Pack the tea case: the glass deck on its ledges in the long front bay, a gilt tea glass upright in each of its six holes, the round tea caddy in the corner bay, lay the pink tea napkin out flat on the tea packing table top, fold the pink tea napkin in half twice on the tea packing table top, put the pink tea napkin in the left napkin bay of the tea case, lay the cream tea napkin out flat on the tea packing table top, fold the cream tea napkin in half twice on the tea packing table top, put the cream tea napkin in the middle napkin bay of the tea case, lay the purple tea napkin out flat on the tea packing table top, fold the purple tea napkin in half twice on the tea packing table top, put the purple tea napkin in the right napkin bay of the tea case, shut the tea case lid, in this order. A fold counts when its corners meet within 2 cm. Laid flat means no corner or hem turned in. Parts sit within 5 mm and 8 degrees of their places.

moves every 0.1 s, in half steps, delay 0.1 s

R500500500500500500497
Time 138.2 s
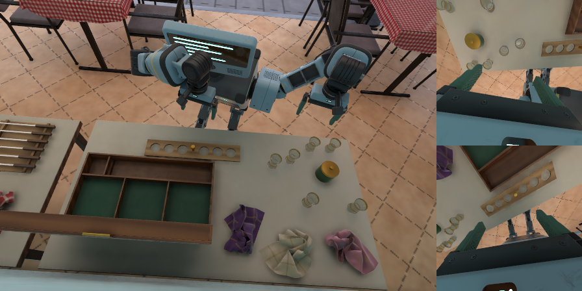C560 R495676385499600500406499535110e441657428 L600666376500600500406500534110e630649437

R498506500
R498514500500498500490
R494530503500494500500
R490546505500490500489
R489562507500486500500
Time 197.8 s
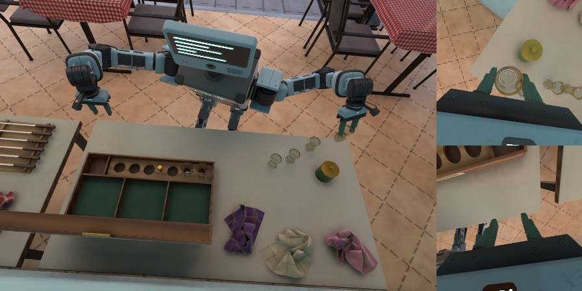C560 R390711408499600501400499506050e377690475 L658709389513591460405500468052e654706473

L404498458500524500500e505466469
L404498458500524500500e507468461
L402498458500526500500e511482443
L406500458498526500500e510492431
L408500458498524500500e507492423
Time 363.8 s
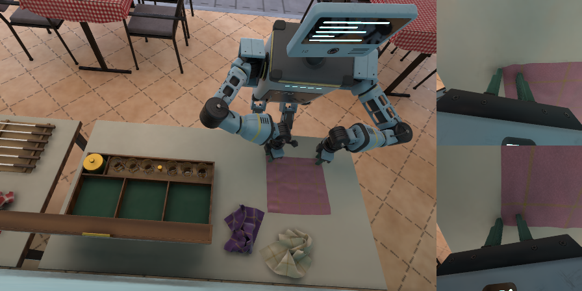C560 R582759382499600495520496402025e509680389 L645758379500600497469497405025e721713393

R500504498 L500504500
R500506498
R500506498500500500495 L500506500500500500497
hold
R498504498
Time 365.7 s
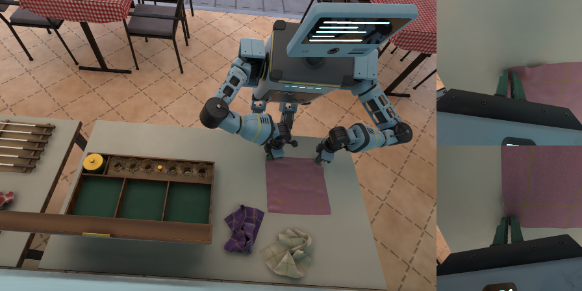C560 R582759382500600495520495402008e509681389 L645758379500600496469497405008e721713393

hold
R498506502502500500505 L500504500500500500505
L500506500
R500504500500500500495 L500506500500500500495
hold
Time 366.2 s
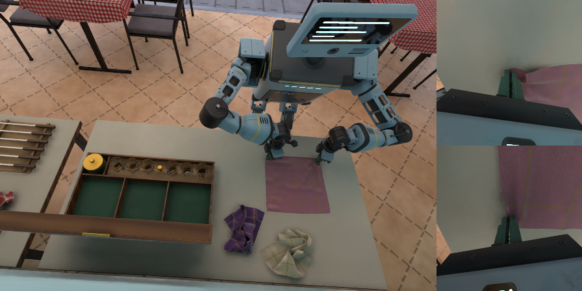C560 R582759382500600495520495402003e509681389 L645758379500600496469496405003e721713393

L500504502
R498506500
hold
L500506500
R498504500
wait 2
R498500498502500502500 L500502500502500500500
R498492496 L500494498
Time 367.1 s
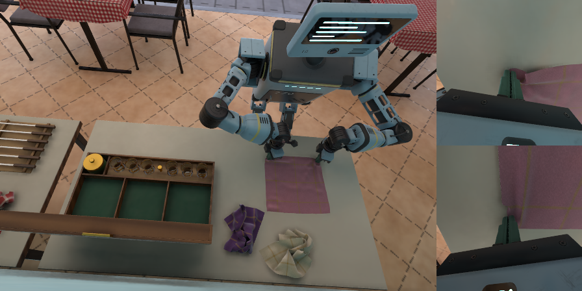C560 R582759382500600495520495402001e509681389 L645758379500600496469496405001e721713393

R499480492504502500500 L499482494504498498500
R499468488506502499500 L499468490504498500500
R498462482506502499500 L499462484504498500500
R498462478504504502500 L500462476504496500500
R497462470502506502500 L499462468504494500500
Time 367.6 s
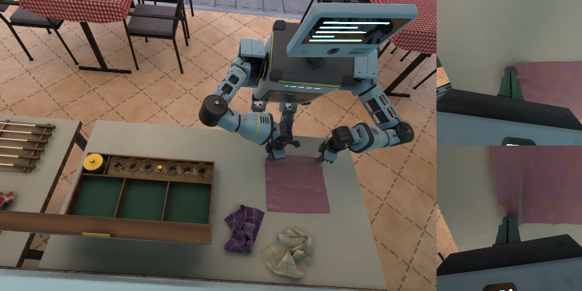C560 R581751379500600499518499402001e508678390 L645751376500600499471499404001e720711391

R495466466502506500500 L499464466502494500500
R495466462500508500500 L495466466500494500500
R495468462500508500500 L495468466500494500500e491466483
R499470462500506500500e508480499 L497470464500494500500e492454483
R501472462500506500500 L497472462500492500500e491466487
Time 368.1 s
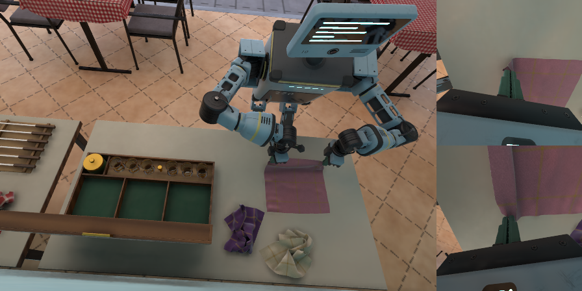C560 R580741368500600500511500401001e509672390 L644741366500600501477501403001e717702386

R501476460500508500500 L497476462500492500500e487480489
R498482458500510500500 L497482462500492500500
R496484456500510500500 L496482458500490500500
R496486456498508500500 L496484456500490500500e487476487
R496490454498508500500 L498488454498492500500e487466487
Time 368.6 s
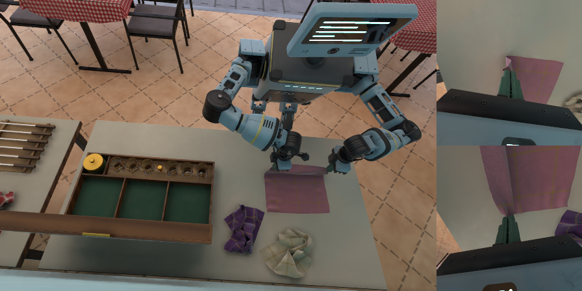C560 R580736356500600500503500400001e512670389 L644735355500600501486501401001e713696383

R494492452500510500500 L498492452498492500500e485476489
R494498452500510500500 L498498452500490500500e481488490
R494506452500508500500 L498504454500490500500
R494512452500508500500 L496510456500492500500
R498514452500510500500 L496514454498492500500
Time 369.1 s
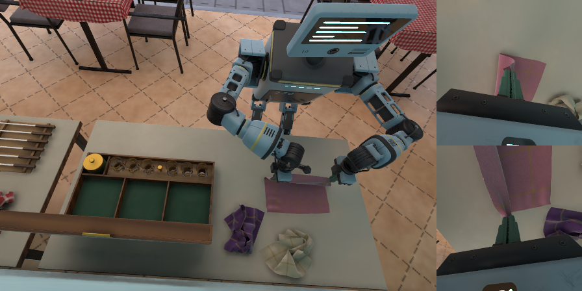C560 R579736343500600500495500400001e517672386 L643735342500600501494501400001e708693380

R498516454498510500500 L498518454498492500500
R498518456498508500500 L498518456500490500500
R498520456500508500500 L496520458500490500500
R498522458500508500500e529508489 L495524460500492500500
R497526460498508500500e527512490 L497528462500494500500
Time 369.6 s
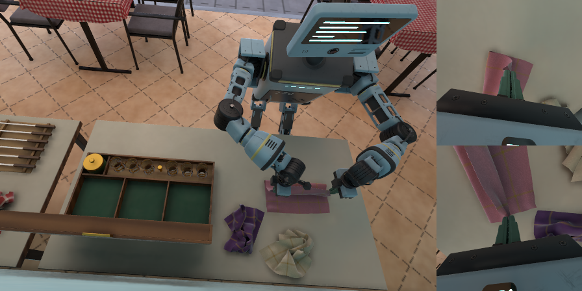C560 R578741331500600500487500401001e524676383 L642741330500600501502501400001e701695378

R495528460498508500500e527520490 L497530464498492500500
R495532462500508500500 L497532464498492500500
R497534464500506500500 L497534466500494500500
R497534466498506500500 L497534466500494500500
R495534470498506500500 L497534468498494500500
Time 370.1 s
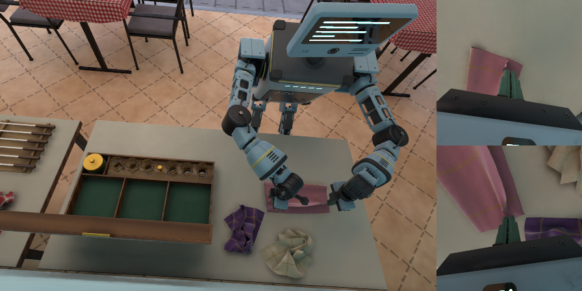C560 R577750321500600500480500402001e532682381 L642750320500600501509501400001e694698376

R496534476500506500500 L498534474498494500500
R498532482500504500500 L498532480
R499524488 L497524488
R499514494 L499514494500498500500
L500506498
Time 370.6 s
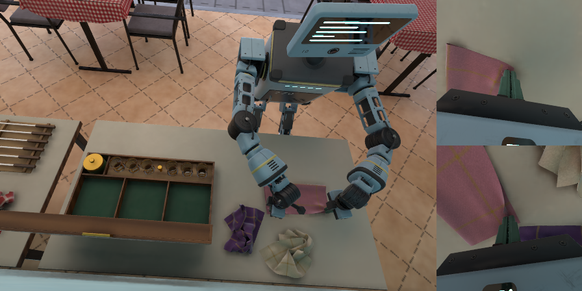C560 R577757316500600500477500403001e538688380 L641757315500600501512501401001e689700375

R500502500
hold
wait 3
L500498502
L500498504
L501498506
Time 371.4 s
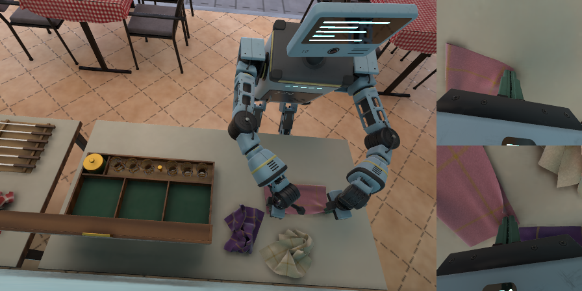C560 R577757316500600500477500403001e537688380 L641757316500600501512501401001e689701375

R502498502 L501500508
L503498510
R500498502 L503498508
L503498506
L501500506
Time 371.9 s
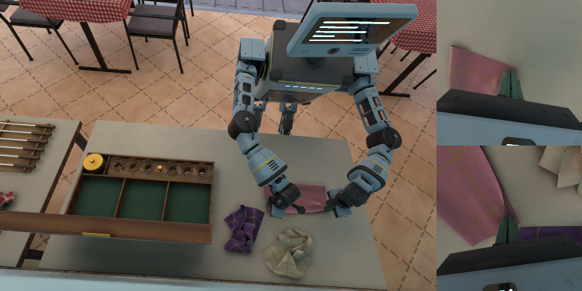C560 R577757317500600500477500403001e537688380 L641756318500600501512501401001e691701376

L500500504
hold
hold
R500500500500502500515 L500500500500500500514
R500500500500502500508 L500500500500500500508
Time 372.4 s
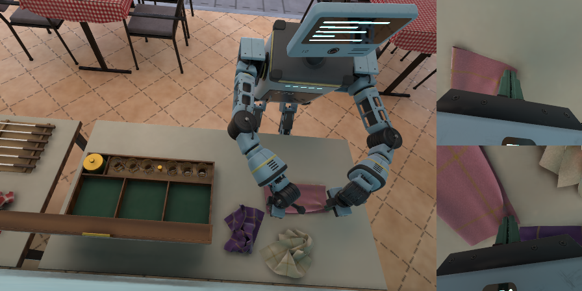C560 R577757317500600500477500403003e537688380 L641756318500600501512501401011e692701376

hold
hold
R500500500500500500497 L500500500500500500497
hold
R500500500500500500507 L500500500500500500507
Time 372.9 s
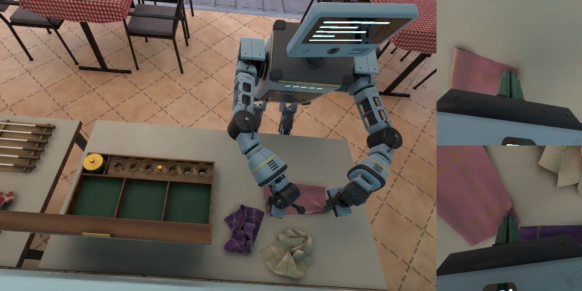C560 R577757317500600500476500403002e537688380 L641756318500600501512501401002e692701376

hold
hold
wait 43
R500498498 L500500496
R499498494500500500505 L499500492500500500505
R499498486 L499498486
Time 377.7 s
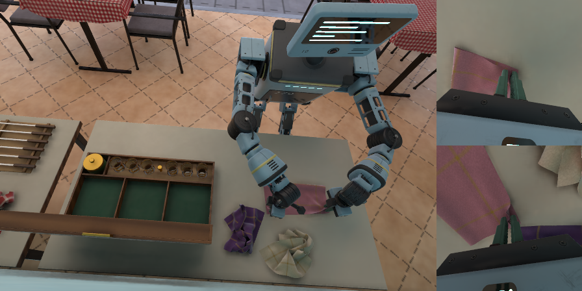C560 R577757317500600500476500403008e537688380 L642756318500600501512501401008e691701376

R498498482 L498496482500500500503
R500492482498498500500 L498490480498502498500
R499486484496498502500 L498486482496504498500
R499478490494496503500 L499480490494506501500
R502474498490496501503 L502474496490508501504
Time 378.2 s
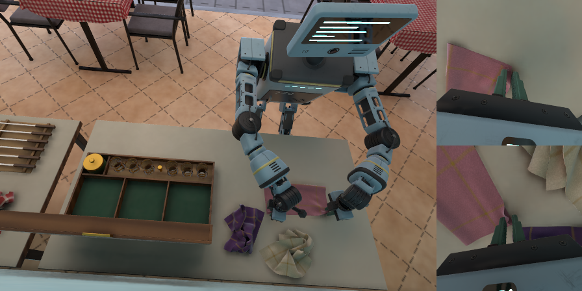C560 R577754312499600498478498403013e541687379 L641754313501600499510499401012e688699375

R502472504488496501500e464470503 L502470500488510499500
R501470506490494501504 L500470502490512499500
R498470504490494501500 L500470502490510501500
R500470502490496501500 L500472500490510501503
R501474506492496501500 L500474500492510499500
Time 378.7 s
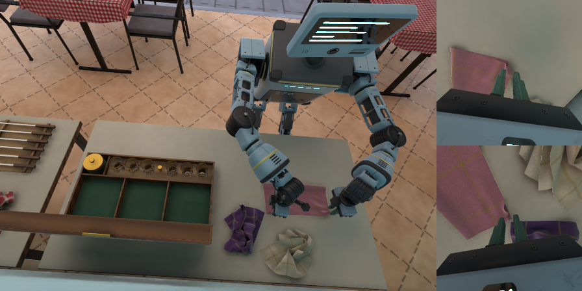C560 R577747313499599489482489402018e534681380 L641747313500599490501490401016e693697376

R501478506492496501500 L498478500492508499500
R500484502494496501500 L498484500494506501500
R500490502496498500504 L500492500
hold
hold
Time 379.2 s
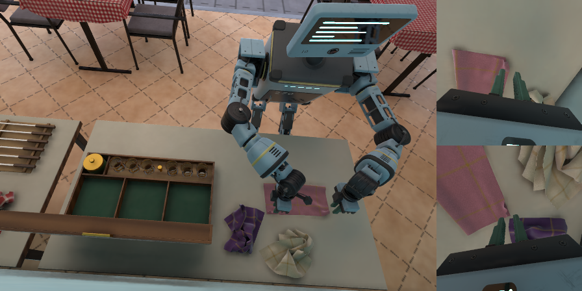C560 R577742314498598482485482403022e529677382 L641741313499599484495484401019e696695376

R500500500502500500497 L500500500
R500500500
R500500500500500500500 L500500500498500500500
hold
hold
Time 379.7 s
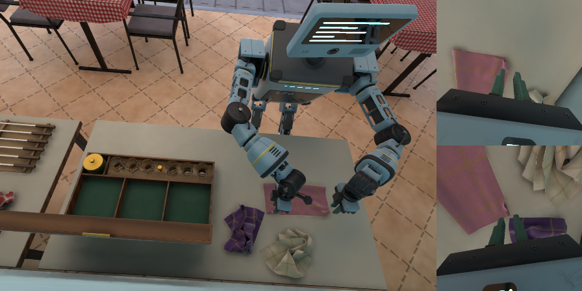C560 R577742314498598483485483403019e529677381 L641741313499599483495483402019e696695376

hold
R500504500
R500506502502504500497
R501512506506508499507
R501514510506510497496
